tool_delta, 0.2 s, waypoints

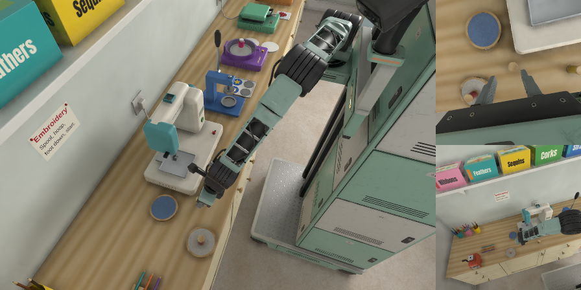R -56 877 425, -32 94 11, 32 0 95, 52. Camera 966, 0 80 60, 100 0 0

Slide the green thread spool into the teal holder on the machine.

R501506514499500502500
